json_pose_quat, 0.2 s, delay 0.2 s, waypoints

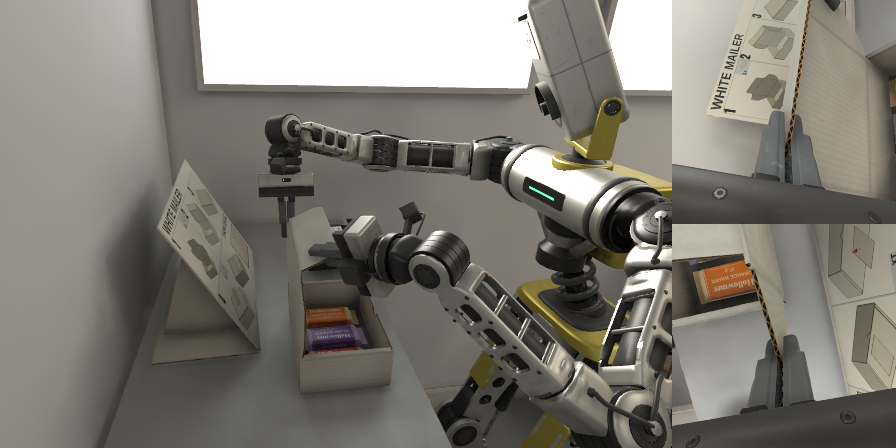R 579 -153 172, 2 31 -95, 100 -4 0, 2. L 557 86 239, 57 -77 -28, -42 2 -91, 2. Base. Camera 677 694 551, -21 -90 -39, -98 22 3
{"right": {"position": [0.579, -0.153, 0.172], "rotation": [0.106, -0.712, -0.685, -0.114], "gripper": 0.002}, "left": {"position": [0.557, 0.086, 0.239], "rotation": [0.092, -0.374, 0.708, -0.592], "gripper": 0.002}, "base": [0.000, 0.000, 0.000]}

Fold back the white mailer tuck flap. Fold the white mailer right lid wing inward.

{"right": {"rotation": [0.108, -0.714, -0.682, -0.112], "gripper": 0.000}, "left": {"position": [0.561, 0.085, 0.245], "rotation": [0.008, -0.442, 0.718, -0.538], "gripper": 0.000}}
